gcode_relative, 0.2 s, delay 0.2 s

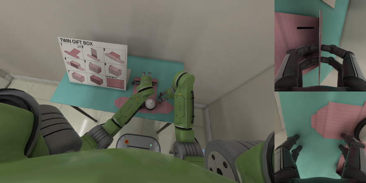R 411 -166 838, 7 0 -100, -15 99 -1, 113, tips 18 -64 147, 18 64 147, -18 64 147, -18 -64 147. L 538 3 853, 73 1 -69, 69 1 73, 0, tips 18 7 130, 18 -6 130, -18 -6 130, -18 7 130. Base. Camera 94 8 1517, 45 6 -89, 13 -99 0

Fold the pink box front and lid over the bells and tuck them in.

T1 G91 G1 X0.0 Y0.0 Z0.0 A0.0 B0.0 C0.0 S111.0
T2 G91 G1 X-3.6 Y0.0 Z12.0 A-0.1 B0.9 C0.2 S0.0
